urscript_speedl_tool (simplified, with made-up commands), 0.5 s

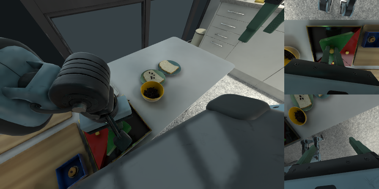R 318 109 288, 0 100 0, 89 0 45, 110. L -84 318 97, 1 100 -1, -91 1 -41, 14. Base. Camera 441, 0 81 58, 100 0 0

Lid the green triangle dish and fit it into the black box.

right: speedl(in_tool([0.000, 0.000, 0.000, 0.00, 0.00, 0.00]), a=5)
right: rq_move(0)
left: speedl(in_tool([0.015, -0.131, 0.052, 0.00, 0.00, 0.42]), a=5)
left: rq_move(255)
set_base([0.000, 0.000, 0.000])
